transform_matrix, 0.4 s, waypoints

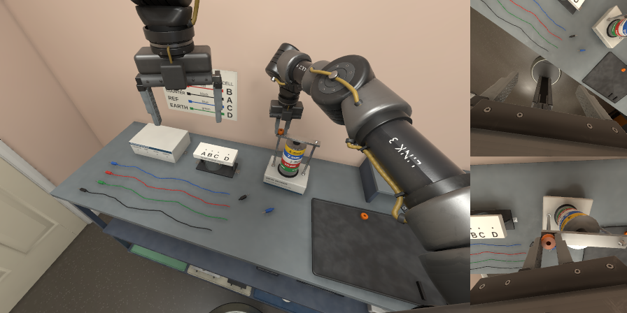R 701 -240 281, 0 0 -100, -19 -98 0, 24. L 452 59 529, 0 0 -100, 0 -100 0, 110. Base. Camera 129 -8 740, 69 -6 -72, -9 -100 0
right matrix: 0.982 -0.189 -0.001 0.701 -0.189 -0.982 0.003 -0.240 -0.002 -0.003 -1.000 0.281; gripper: 0.024
left matrix: 1.000 0.000 0.000 0.452 0.000 -1.000 0.001 0.059 0.000 -0.001 -1.000 0.529; gripper: 0.110
base: 0.000 0.000 0.000

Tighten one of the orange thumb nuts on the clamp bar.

right matrix: 0.713 -0.702 -0.003 0.703 -0.702 -0.713 -0.004 -0.240 0.001 0.005 -1.000 0.281; gripper: 0.014
left matrix: 1.000 0.001 -0.001 0.453 0.001 -1.000 0.001 0.060 -0.001 -0.001 -1.000 0.529
